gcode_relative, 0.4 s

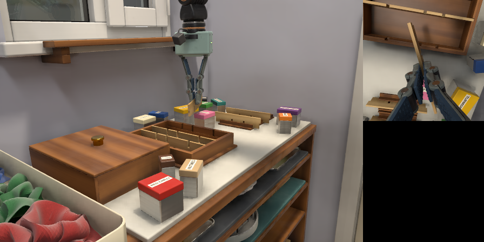R 628 -7 910, 0 0 -100, 91 41 0, 4. Camera 112 670 1080, 62 -74 -27, -77 -64 -3

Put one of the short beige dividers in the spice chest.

G91 G1 X18.8 Y89.9 Z-9.7 A0.1 B0.2 C-19.2 S0.0
